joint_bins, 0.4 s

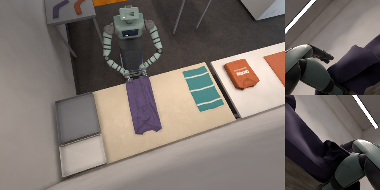R joints 62 30 -77 69 -51 -91 162, 678 -95 -11, 99 9 -9, 9 1 100, 81, tips 13 -10 103, 18 88 105, 3 89 105. L joints 67 33 -86 81 -30 -111 158, 646 91 11, 100 4 -9, -9 0 -100, 81, tips 13 9 104, 18 -84 106, 4 -87 105. Torso joints 136. Base. Camera 1358 -108 1430, -33 8 -94, 18 98 3

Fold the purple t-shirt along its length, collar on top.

124 135 129 145 129 125 120 247 128 130 129 128 127 128 128 125 128 126 129 129 134 127 125 126 221 128 119 130 128 133 130 128 132 128 128 128 128 128
